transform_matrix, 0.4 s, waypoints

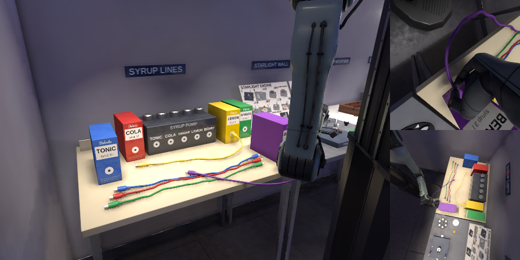R 12 -466 899, -10 -77 -63, 60 46 -65, 0, tips 22 44 129, 25 66 130, 8 54 76, -14 52 67. Base. Camera 193 595 1364, 24 -91 -33, -97 -25 -1
matrix: -0.791 0.603 -0.102 0.012 0.448 0.457 -0.769 -0.466 -0.417 -0.654 -0.632 0.899; gripper: 0.000; thumb: 0.022 0.044 0.129; index: 0.025 0.066 0.130; middle: 0.008 0.054 0.076; ring: -0.014 0.052 0.067
base: 0.000 0.000 0.000

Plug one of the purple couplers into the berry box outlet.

matrix: -0.792 0.602 -0.100 0.012 0.446 0.460 -0.768 -0.464 -0.416 -0.653 -0.633 0.900; gripper: 0.007; thumb: 0.022 0.038 0.129; index: 0.024 0.074 0.130; middle: 0.008 0.053 0.089; ring: -0.014 0.049 0.079
base: 0.000 0.000 -0.001
